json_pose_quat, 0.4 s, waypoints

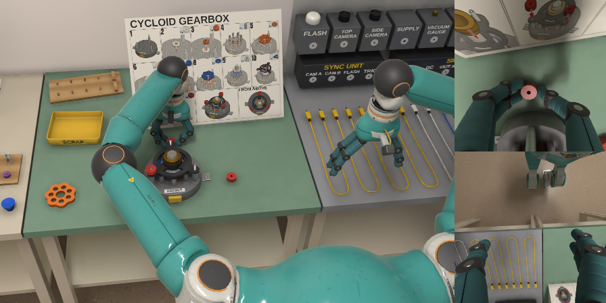R 346 -136 205, 0 0 -100, 0 100 0, 126, tips 0 -75 146, 12 74 147, -12 74 147. L 644 269 19, 1 4 -100, -17 -99 -4, 21, tips 0 19 146, 12 -19 147, -12 -19 146. Base. Camera -418 302 1081, 68 -12 -72, -13 -99 4
{"right": {"position": [0.346, -0.136, 0.205], "rotation": [0.000, 0.000, -1.000, 0.000], "gripper": 0.126, "thumb": [0.000, -0.075, 0.146], "index": [0.012, 0.074, 0.147], "middle": [-0.012, 0.074, 0.147]}, "left": {"position": [0.644, 0.269, 0.019], "rotation": [0.020, -0.996, 0.083, -0.001], "gripper": 0.021, "thumb": [0.000, 0.019, 0.146], "index": [0.012, -0.019, 0.147], "middle": [-0.012, -0.019, 0.146]}, "base": [0.000, 0.000, 0.000]}

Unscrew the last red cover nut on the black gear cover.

{"left": {"position": [0.643, 0.269, 0.045], "gripper": 0.036, "thumb": [0.000, 0.027, 0.146], "index": [0.012, -0.026, 0.147], "middle": [-0.012, -0.026, 0.146]}}
